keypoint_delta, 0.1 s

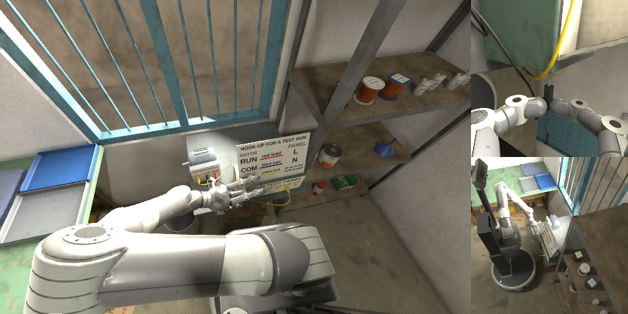R 44 756 321, 84 49 22, 47 -87 13, 3, tips 0 -16 157, 30 126 156, 0 10 160, -30 126 156. Base. Camera 871, 0 81 58, 100 0 0

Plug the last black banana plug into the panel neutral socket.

R501521500502496501497504499t500515491i500500500m500476483r500500500
